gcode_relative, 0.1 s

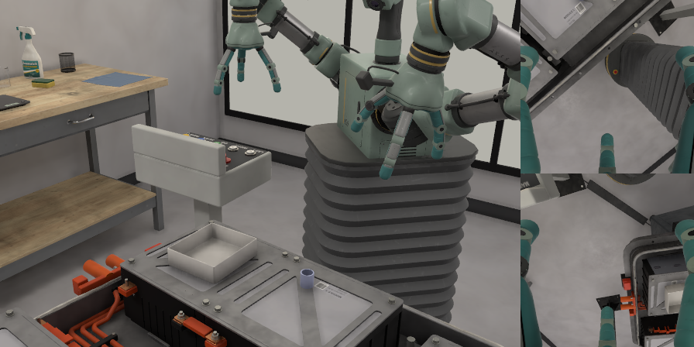R 383 10 357, 0 0 -100, 0 100 0, 142, tips 0 -82 147, 71 41 147, -71 41 147. L 203 518 360, 16 -21 -96, 51 -82 27, 142, tips 0 82 147, 71 -41 147, -71 -41 147. Camera 566 1371 681, -15 -91 -38, -99 16 0

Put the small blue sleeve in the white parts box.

T2 G91 G1 X2.5 Y4.3 Z-14.9 A-1.3 B0.5 C1.3 S142.1
